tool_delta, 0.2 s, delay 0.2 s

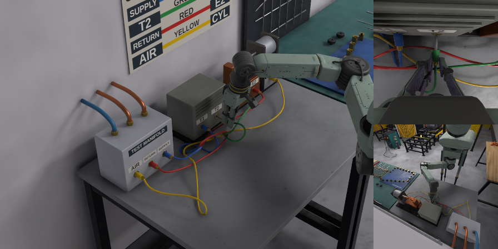R 108 1185 1601, -16 98 14, 65 0 76, 15. Base. Camera 2048, -2 60 80, 100 4 0

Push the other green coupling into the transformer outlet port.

R520500505500501500485 B500500500
